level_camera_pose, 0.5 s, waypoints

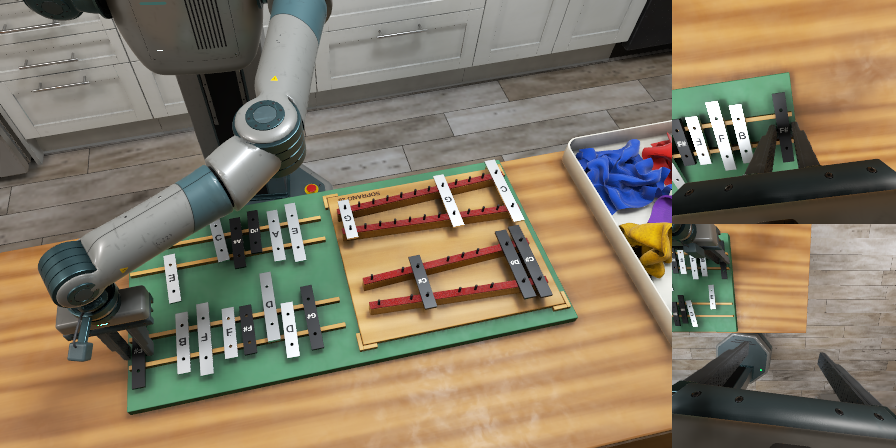R -660 586 576, 0 100 0, -100 0 -6, 128. L -371 887 366, 0 100 0, -98 0 -20, 28. Base. Camera 1727, -3 82 57, 100 3 0
R335647394500600500400500494128 L407722341500600500402500480028 B500500500

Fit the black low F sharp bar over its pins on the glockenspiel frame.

L407720341500600500402500480000
